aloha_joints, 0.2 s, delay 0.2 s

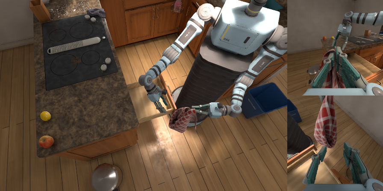R joints 50 18 47 53 -98 77, 532 -211 1046, 11 64 -76, 98 5 19, 50. L joints 17 -7 80 75 -67 100, 484 -43 1087, 39 -92 -8, -92 -39 0, 3. Torso joints 503. Camera 923 -159 1970, -39 -20 -90, -45 89 0
[0.305, -0.119, 1.398, 1.312, -1.168, 1.748, 0.03, 0.874, 0.314, 0.826, 0.919, -1.709, 1.349, 0.42, 0.503]

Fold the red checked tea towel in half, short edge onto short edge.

[0.375, -0.087, 1.514, 1.334, -1.342, 1.911, 0.00, 0.837, 0.316, 0.922, 0.959, -1.711, 1.141, 0.42, 0.503]
